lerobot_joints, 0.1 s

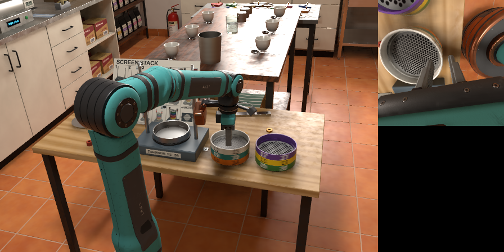R joints -7 -9 119 0 69 -117, 542 56 121, 0 0 -100, -83 -55 0, 31. Base. Camera -422 -680 876, 62 61 -49, 67 -74 -6
{"j1.pos": -6.7, "j2.pos": -8.9, "j3.pos": 119.3, "j4.pos": -0.1, "j5.pos": 69.5, "j6.pos": -116.9, "grip.pos": 28, "forward.pos": 0.0, "left.pos": 0.0, "turn_left.pos": 0.0}

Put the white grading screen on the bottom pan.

{"j1.pos": -6.7, "j2.pos": -8.6, "j3.pos": 120.5, "j4.pos": -0.1, "j5.pos": 68.0, "j6.pos": -116.8, "grip.pos": 28, "forward.pos": 0.0, "left.pos": -0.1, "turn_left.pos": 0.0}
